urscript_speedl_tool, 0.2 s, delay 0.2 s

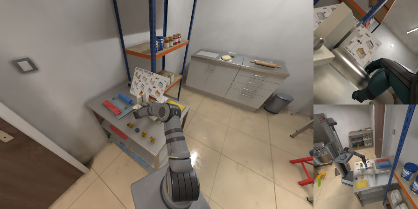R -40 641 669, 24 85 47, 50 -53 69, 58, tips 13 4 104, 18 74 105, 4 74 106. Base. Head -26 42. Camera 722, 0 67 74, 100 0 0

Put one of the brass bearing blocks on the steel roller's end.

speedl(in_tool([0.011, 0.049, -0.082, 0.00, 0.00, 0.00]), a=5)
rq_move(76)
set_thumb([0.000, 0.000, 0.000])
set_index([0.000, 0.000, 0.000])
set_middle([0.000, 0.000, 0.000])
set_base([0.000, 0.000, 0.00])
set_head([0.00, 0.00])
